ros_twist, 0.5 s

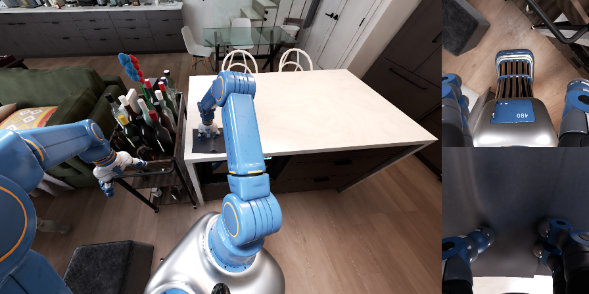R 458 -463 24, 1 1 -100, 74 67 2, 48, tips 0 -36 116, 15 35 118, -15 33 118. L 446 -25 195, 0 0 -100, 0 -100 0, 115, tips 0 72 116, 15 -71 117, -15 -71 117. Camera 27 -57 684, 39 -47 -79, -77 -64 0

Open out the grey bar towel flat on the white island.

right_twist: {linear: {x: -0.012, y: -0.009, z: -0.001}, angular: {x: 0.04, y: -0.04, z: 0.00}}
right_gripper: {position: 0.031}
right_thumb: {thumb_x: 0.000, thumb_y: 0.009, thumb_z: 0.001}
right_index: {index_x: 0.000, index_y: -0.012, index_z: 0.000}
right_middle: {middle_x: 0.000, middle_y: -0.014, middle_z: 0.000}
left_twist: {linear: {x: 0.000, y: 0.000, z: 0.000}, angular: {x: 0.00, y: 0.00, z: 0.00}}
left_gripper: {position: 0.115}
left_thumb: {thumb_x: 0.000, thumb_y: 0.000, thumb_z: 0.000}
left_index: {index_x: 0.000, index_y: 0.000, index_z: 0.000}
left_middle: {middle_x: 0.000, middle_y: 0.000, middle_z: 0.000}
